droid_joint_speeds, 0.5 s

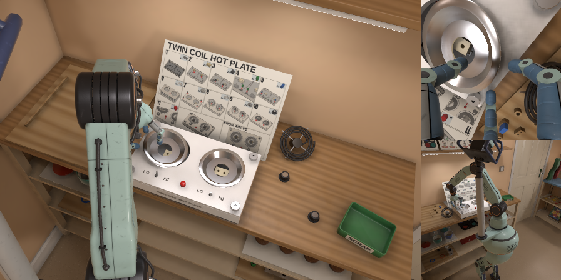R joints -27 24 102 -17 52 -52, 428 179 82, 1 -18 -98, 0 98 -18, 64, tips 0 -46 147, 32 18 147, -33 19 147. Torso joints 275. Base. Camera -177 -218 1030, 57 17 -80, 35 -94 5

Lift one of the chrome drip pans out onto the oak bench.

[-0.03, 0.04, -0.03, -0.13, 0.08, 0.11, 0.79, 0.000, 0.030, 0.000, -0.019, -0.012, -0.002, 0.019, -0.012, -0.002, 0.000, 0.000, 0.000, 0.000]
